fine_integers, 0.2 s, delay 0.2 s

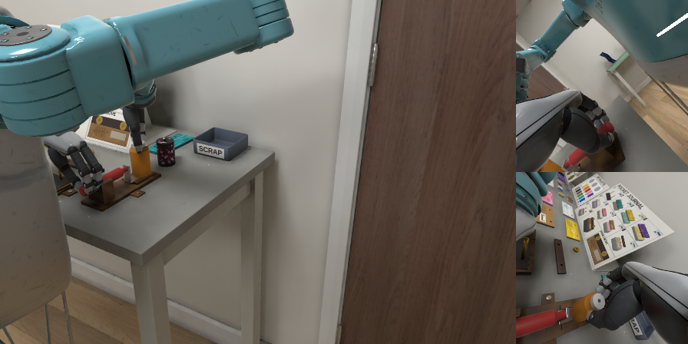R 457 1 890, 0 0 -100, 74 67 0, 35, tips 16 22 125, 24 72 126, 7 72 125. L 306 7 849, 0 -39 -92, 1 92 -39, 16, tips 15 -33 123, 23 -64 125, 6 -64 124. Base. Camera -216 -665 1277, 78 43 -45, 49 -87 1
45700,133,89036,12736,28696,-30,3486,1564,2180,12455,2357,7181,12560,655,7151,12518,30562,675,84880,88,30790,-6189,1631,1487,-3300,12349,2312,-6422,12486,592,-6439,12404,0,0,0

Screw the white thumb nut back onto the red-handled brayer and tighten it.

45833,214,89124,4699,31053,6,3511,1572,2147,12455,2355,7202,12559,659,7138,12537,30581,697,84818,102,30788,-6191,144,1625,-5105,11739,2177,-5175,12075,592,-5499,12015,25,0,-1
